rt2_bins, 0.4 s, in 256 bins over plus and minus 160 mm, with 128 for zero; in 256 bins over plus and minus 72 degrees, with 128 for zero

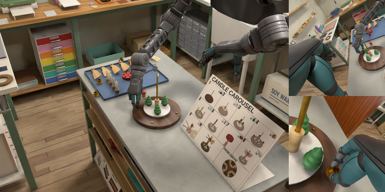R 486 -114 49, 0 3 -100, 71 71 2, 11, tips 15 32 124, 24 58 125, 6 59 125, -10 43 56. L 400 344 461, 7 -16 -98, -40 90 -18, 96, tips 15 12 123, 21 -106 124, 4 -106 125, -13 -107 122. Base. Camera 1013 968 956, -38 -72 -58, -88 47 -1

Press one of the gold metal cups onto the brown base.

0 127 129 132 128 128 128 255 128 131 127 128 127 128 128 127 127 128 128 128 128 128 128 128 128 128 0 128 128 128 128 128 128 128 128 128 128 128 128 128 128 128
